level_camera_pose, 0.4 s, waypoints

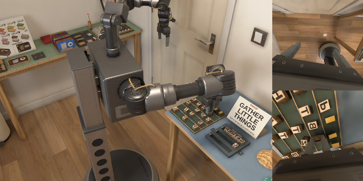R 396 1045 1068, 0 100 0, 90 0 44, 23. L 159 845 1587, 0 100 0, 36 0 -93, 110. Base. Camera 1070, -3 63 78, 100 4 0
R599761517500600500590500544023 L540711647500600500536500407110 B500500500

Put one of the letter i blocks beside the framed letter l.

R600752513500600500589500545000
